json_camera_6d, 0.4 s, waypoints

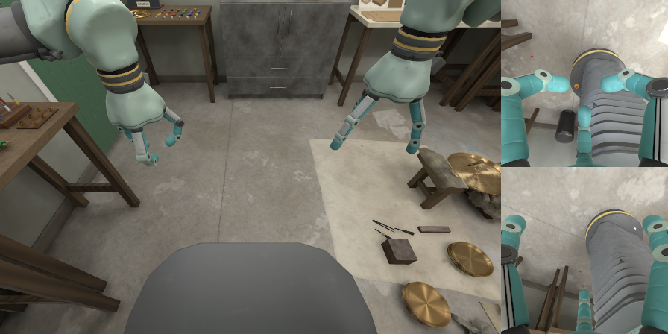R 241 -72 420, 0 66 75, -8 75 -66, 142, tips 0 -82 147, 71 40 147, -71 41 147. L -202 -35 445, 0 66 75, 77 -47 42, 42, tips 0 29 133, 25 -14 133, -25 -15 132. Base. Head 0 49. Camera 1288, 0 -66 -75
{"right": {"position": [0.241, -0.072, 0.420], "rotation": [0.997, 0.055, -0.051, -0.075, 0.751, -0.656], "gripper": 0.142, "thumb": [0.000, -0.082, 0.147], "index": [0.071, 0.040, 0.147], "middle": [-0.071, 0.041, 0.147]}, "left": {"position": [-0.202, -0.035, 0.445], "rotation": [-0.633, -0.583, 0.508, 0.774, -0.475, 0.419], "gripper": 0.042, "thumb": [0.000, 0.029, 0.133], "index": [0.025, -0.014, 0.133], "middle": [-0.025, -0.015, 0.132]}, "base": [0.000, 0.000, 0.000], "head": [0.000, 0.850]}

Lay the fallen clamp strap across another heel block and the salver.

{"right": {"position": [0.240, -0.073, 0.420], "rotation": [0.997, 0.055, -0.052, -0.075, 0.751, -0.656], "gripper": 0.142, "thumb": [0.000, -0.081, 0.147], "index": [0.071, 0.041, 0.147], "middle": [-0.071, 0.040, 0.146]}, "left": {"position": [-0.239, 0.038, 0.486], "rotation": [-0.778, -0.473, 0.413, 0.628, -0.583, 0.515], "gripper": 0.042, "thumb": [0.000, 0.029, 0.133], "index": [0.025, -0.014, 0.133], "middle": [-0.025, -0.015, 0.132]}, "base": [0.000, 0.000, 0.000], "head": [0.000, 0.850]}
